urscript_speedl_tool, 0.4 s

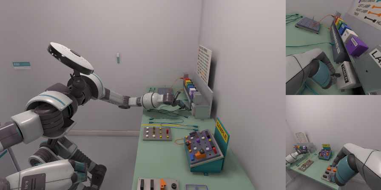R -208 379 347, 5 71 70, 99 -13 7, 13, tips 22 34 153, 23 81 155, 8 54 93. L 377 732 1344, 79 59 -16, -1 -24 -97, 2, tips 20 -43 153, 24 -75 155, 9 -54 89. Base. Camera 786, -1 40 92, 100 4 0

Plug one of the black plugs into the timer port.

speedl(in_tool([0.000, 0.000, 0.000, 0.00, 0.00, 0.00]), a=5) # right
rq_move(227) # right
set_thumb([0.000, 0.000, 0.000]) # right
set_index([0.000, 0.000, 0.000]) # right
set_middle([0.000, 0.000, 0.000]) # right
speedl(in_tool([-0.013, -0.006, -0.006, 0.00, 0.00, 0.00]), a=5) # left
rq_move(240) # left
set_thumb([-0.001, -0.002, 0.001]) # left
set_index([0.000, 0.000, 0.000]) # left
set_middle([0.000, 0.000, 0.008]) # left
set_base([0.000, 0.000, 0.000])
